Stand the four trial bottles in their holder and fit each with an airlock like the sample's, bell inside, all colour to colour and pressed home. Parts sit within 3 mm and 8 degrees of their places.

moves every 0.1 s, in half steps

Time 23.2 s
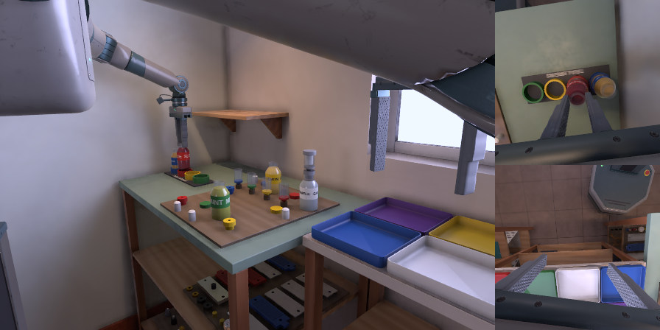C513 R559535362500600500457500590128e533495285 L424560599500600500439500579033e368459543

hold
hold
hold
hold
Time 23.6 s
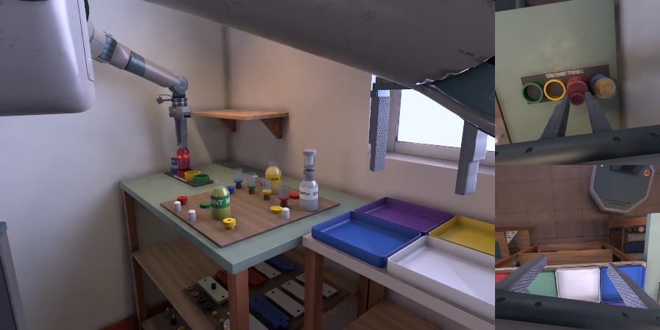C513 R558535361500600500457500590128e533495285 L424560599500600500439500579033e368459543

hold
L500494496
hold
hold
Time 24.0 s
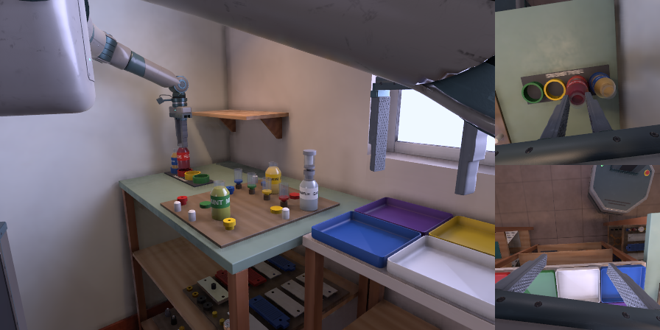C513 R559535361500600500457500590128e533495285 L424560599500600500439500579033e368459543

L500494496
hold
hold
L502498499
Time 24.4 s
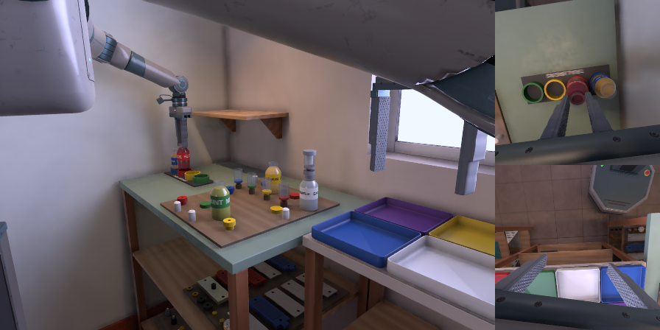C513 R559535361500600500457500590128e533495285 L424560598500600500439500579033e368459543

L504500503
L504504503
L503508501
L502510499
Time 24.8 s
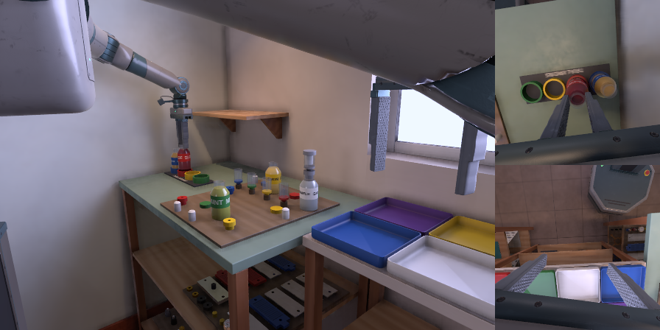C513 R559535361500600500457500590128e533495285 L424562599500600500439500579033e370459543

L500510500
L499506498
hold
hold
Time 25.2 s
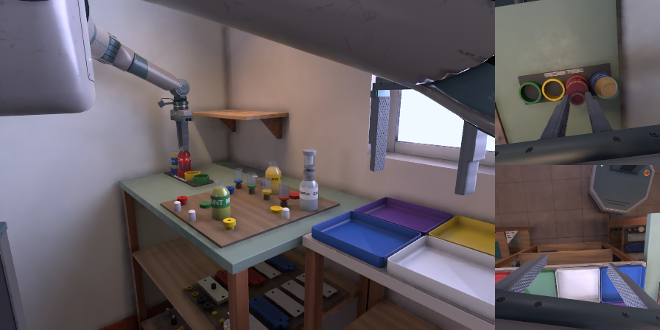C513 R559535361500600500457500590128e533495285 L425563599500600500439500579033e371459543

hold
hold
L500508496
L500522496
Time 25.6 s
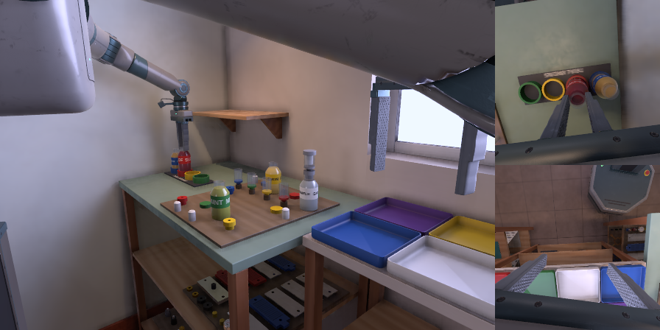C513 R559535361500600500457500590128e533495285 L425564599500600500439500579033e371460543

L498528496
L499526498
hold
L498506496500500500516
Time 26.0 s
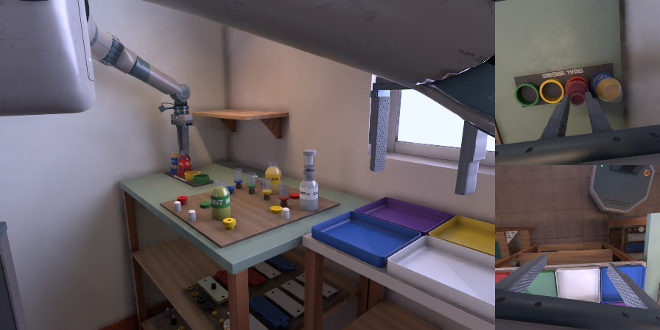C513 R559535361500600500457500590128e533495285 L425568599500600500439500579038e373461544

hold
hold
hold
hold
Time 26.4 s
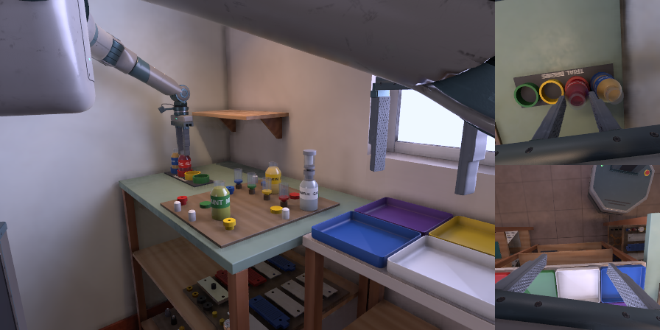C513 R559535361500600500457500590128e533495285 L424569599500600500439500579049e373461544

hold
hold
hold
hold
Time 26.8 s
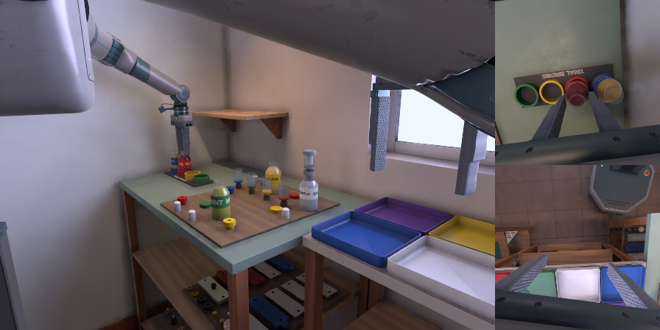C513 R559535361500600500457500590128e533495285 L424569599500600500439500579049e373461544

hold
L499466498
L502434495
L510408485
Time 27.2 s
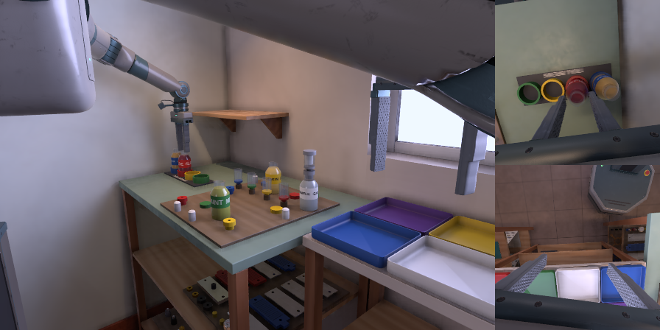C513 R559535361500600500457500590128e533495285 L425564599500600500439500579049e371460543

L524400469
L540410448
L557428430500502500504
L569452414
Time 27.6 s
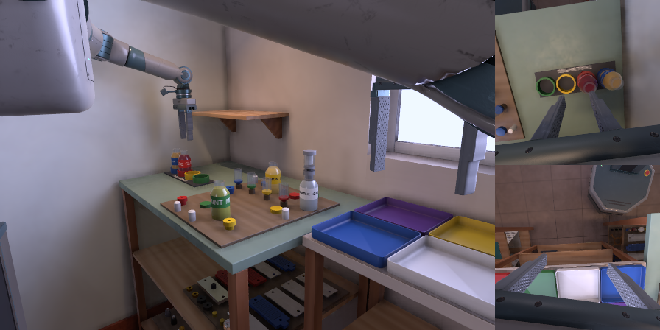C513 R558535361500600500457500590128e533495285 L431550591500600501439500579053e366457542

L581474401
L591490396498500501497e538490507
L596500393e556488510
L598508392e568488511
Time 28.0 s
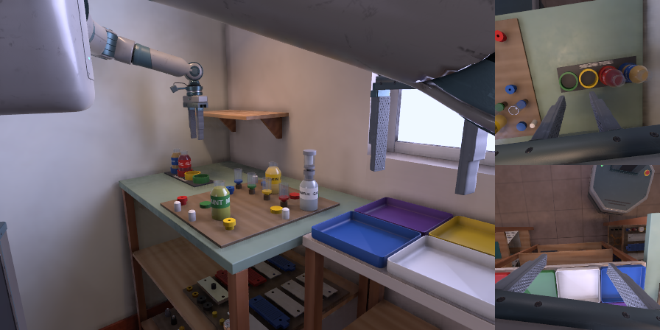C513 R559535361500600500457500590128e533495285 L446549575500600500439499579050e370456543

L600512391499500498500e575490512
L601510392e581490510
L599506393
L600506395499500498505
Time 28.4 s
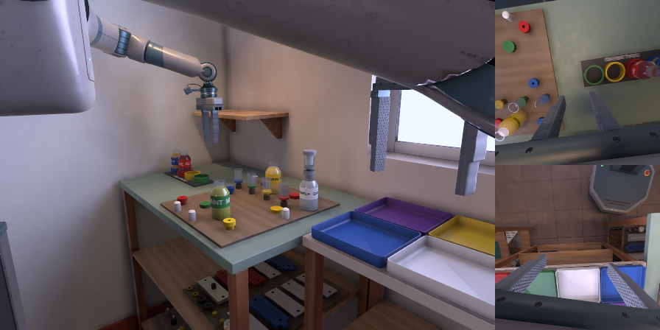C513 R559535361500600500457500590128e533495285 L463551558500600501439499579051e382454545

L599510398
L604514402497500499497
L608516407e622500495
L613514411e628498489
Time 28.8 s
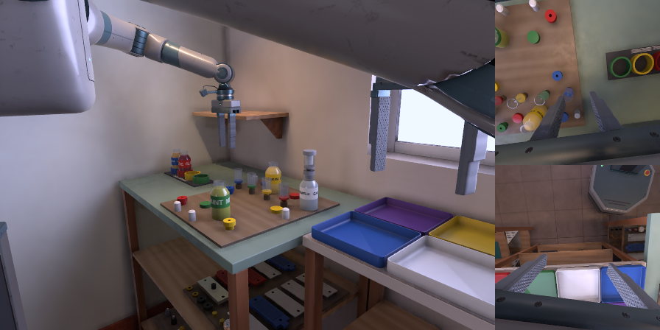C513 R559535361500600500457500590128e533495285 L477553545500600500439500579053e398454545

L617514413500500500500e634500482
L619512421e632506475
L621512429e633510468
L626512443e634516461
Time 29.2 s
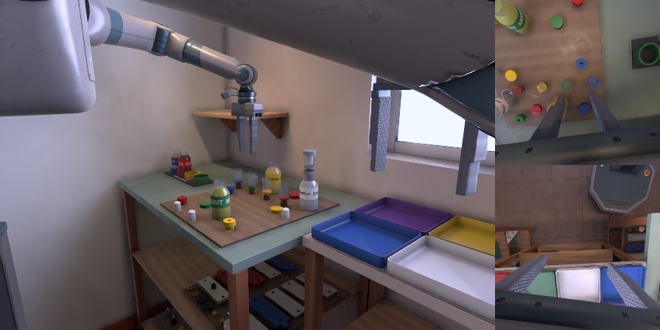C513 R559535361500600500457500590128e533495285 L499556531499600500439500579053e419454542

L627514458499500498504e631518456
L614514474
L594512488501500497497
L559508495
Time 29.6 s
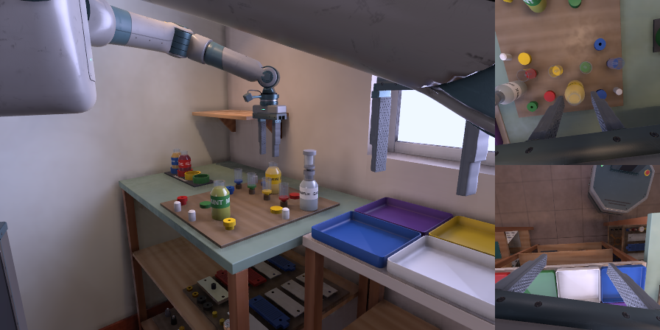C513 R559535361500600500457500590128e533495285 L517558527499600500439500579054e438457535

hold
hold
hold
hold
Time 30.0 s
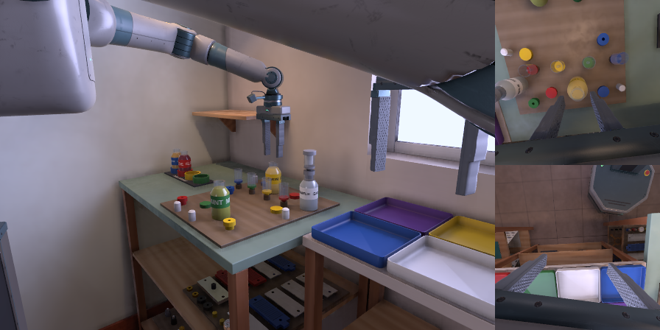C513 R559535361500600500457500590128e533495285 L520559527500600500439500579054e441458534

L500498500
hold
hold
hold
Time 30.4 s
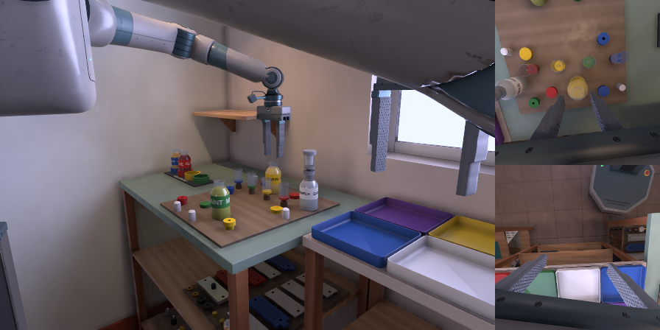C513 R559535361500600500457500590128e533495285 L520559527500600500439500579054e441458534

hold
hold
hold
L496498502
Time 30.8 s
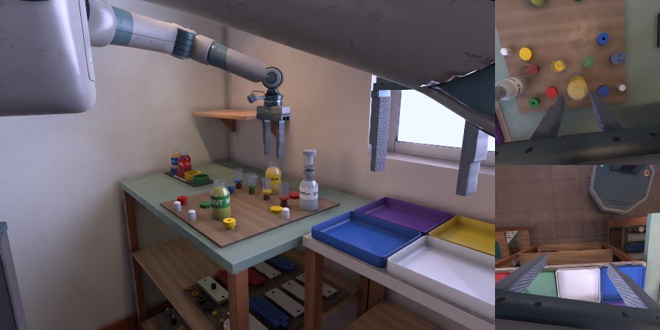C513 R559535361500600500457500590128e533495285 L520559527500600500439500579054e441458534

hold
hold
hold
hold
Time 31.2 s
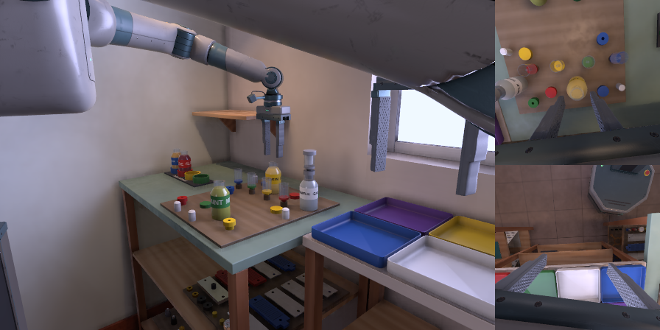C513 R559535361500600500457500590128e533495285 L520559527500600500439500579054e441458534

L496518497
L495538498
L494552497
L493552499
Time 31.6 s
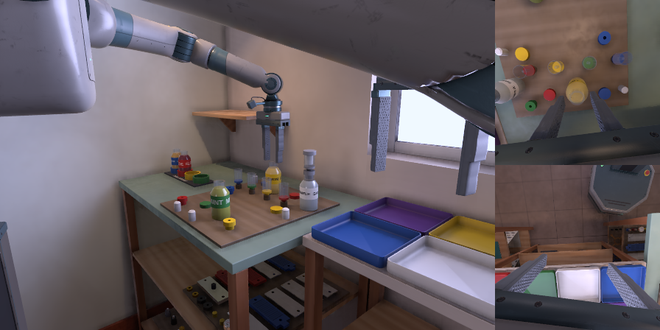C513 R559535361500600500457500590128e533495285 L519563527500600500439500579054e441461533

L495536498
hold
hold
L497500499
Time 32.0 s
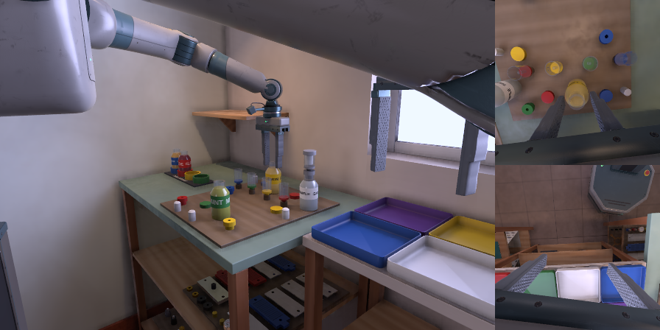C513 R559535361500600500457500590128e533495285 L519568527500600500439500579054e442464533

hold
L498498501500500500460
L497498499500500500460
L497498499500500500460
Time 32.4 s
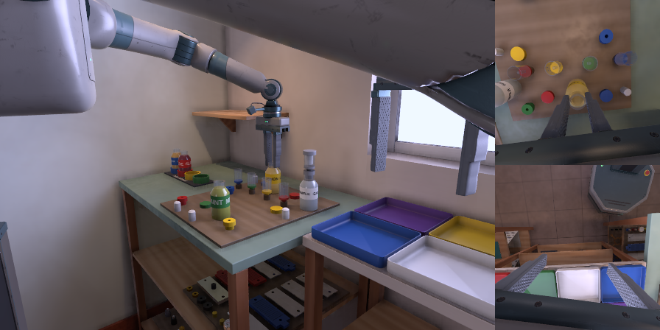C513 R559535361500600500457500590128e533495285 L519568527500600500439500579033e442464533

L497498499500500500467
hold
hold
hold
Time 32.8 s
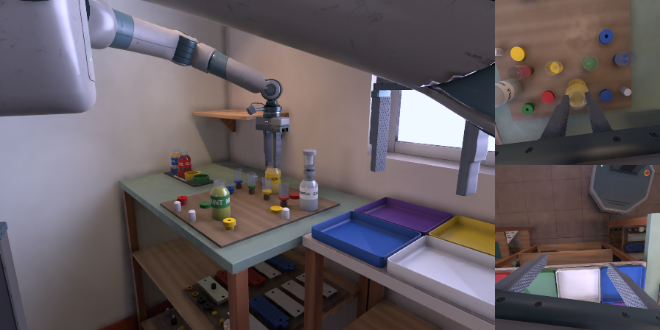C513 R559535361500600500457500590128e533495285 L519568527500600500439500579033e442464533

hold
L497466499e506478499
L497432499
L496396502
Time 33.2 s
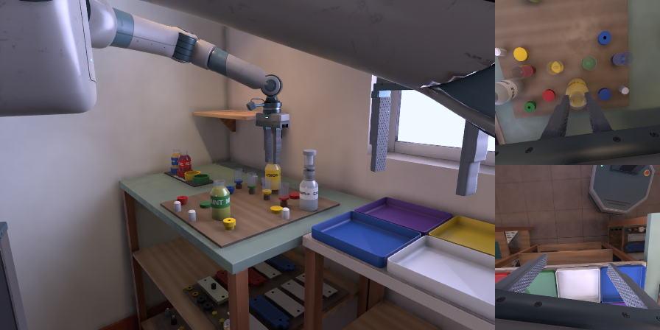C513 R559535361500600500457500590128e533495285 L519563527500600500439500579033e441461533

L489380504
L474376507
L458382514e451440520
L432402521
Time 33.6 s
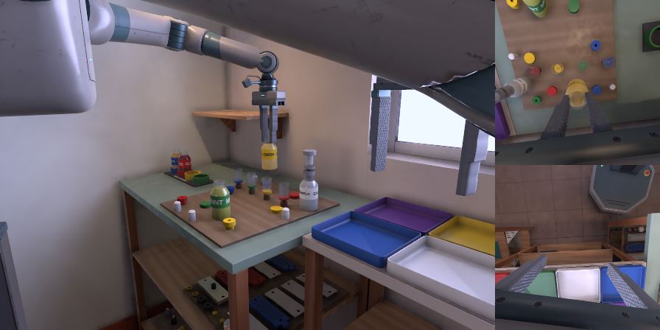C513 R559535361500600500457500590128e533495285 L515544529500600500439500579033e435451536

L407426530
L383460537
R497498499 L368490542
L362512548
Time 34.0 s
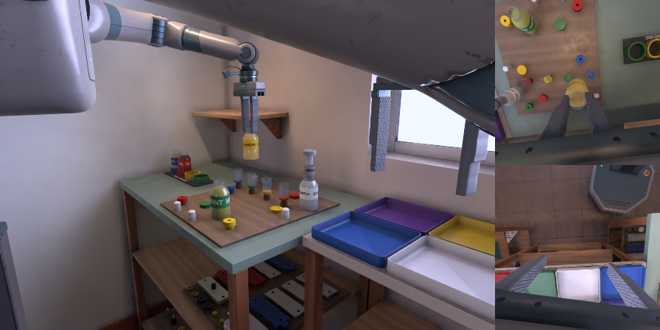C513 R559535361500600500457500590128e533495285 L497538535501600500439500579033e417447542

L362522553e377516522
L365526558e376520515
L369526565e384520509
L377528574e390520503
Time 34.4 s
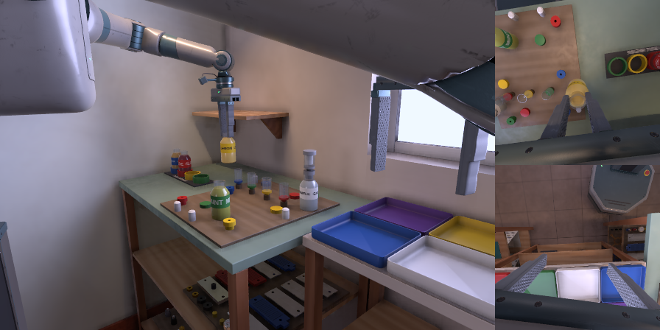C513 R559535361500600500457500590128e533495285 L478542544501600500439500579033e396450545

L382530585
L386528592
L391524596
L394524599
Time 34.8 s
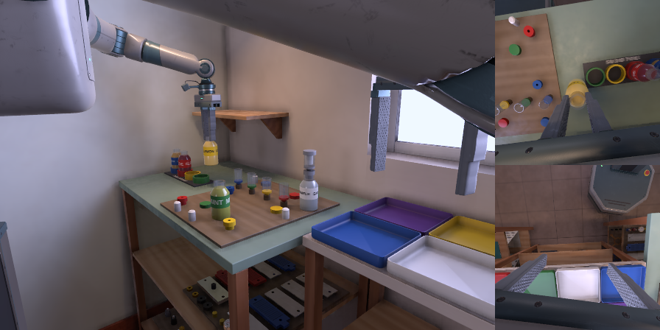C513 R559535361500600500457500590128e533495285 L457548560500600499439501579033e379454545

L398524601
L402526604
L405530602
L422540586
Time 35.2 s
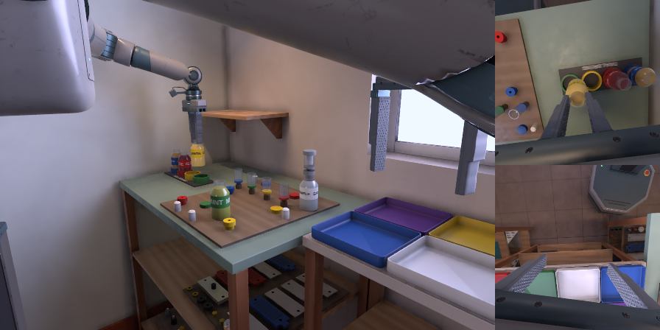C513 R559535361500600500457500590128e533495285 L442553577500600499439501579033e369457543

L441546562e501508502
L466536537e508504502
Le511500503
hold
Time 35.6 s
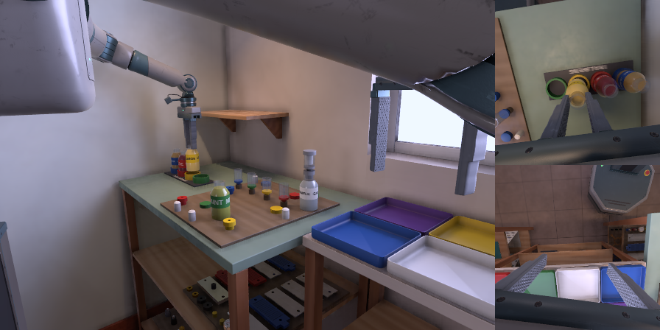C513 R559535361500600500457500590128e533495285 L436560584500600500439501579033e369458543

hold
hold
hold
hold
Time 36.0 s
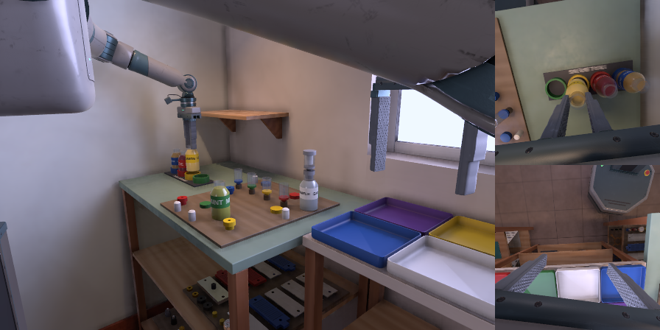C513 R559535361500600500457500590128e533495285 L436560584500600500439500579033e369458543

hold
L500494496
L501494493
hold
